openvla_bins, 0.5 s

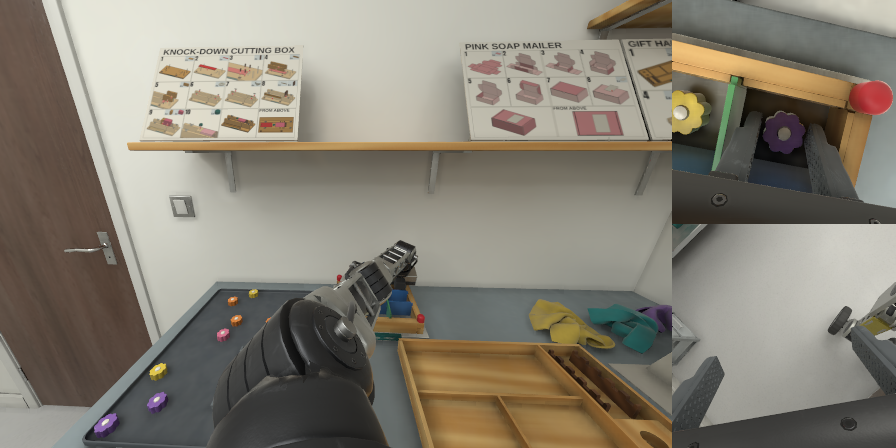R 279 290 -261, -26 96 -10, -84 -17 52, 110. L 215 251 828, 2 79 62, 100 3 -6, 38. Base. Head 80 18. Camera 538, 0 -95 -31

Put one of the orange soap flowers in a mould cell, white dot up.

128 128 128 128 128 128 255 128 114 124 128 128 128 89 128 128 128 128 128
